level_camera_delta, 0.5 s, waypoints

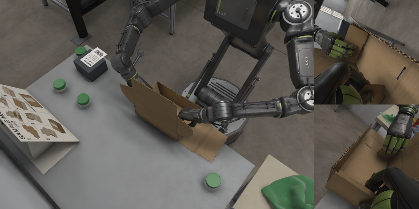R -74 974 639, -1 100 1, 79 2 -61, 19, tips 16 37 123, 21 70 125, 4 72 124, -13 70 121, -27 71 109. L 88 972 486, -33 90 -29, 69 2 -72, 0, tips 18 -46 121, 21 -58 126, 4 -54 123, -12 -50 120, -27 -53 109. Base. Camera 1801, -2 85 53, 100 2 0

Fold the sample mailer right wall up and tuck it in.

R503516500499499498488t500508497i500498500m500500501r500499500l500500500 L500501500500500500500t500472483i498523489m500507496r500501500l500500500 B500500500
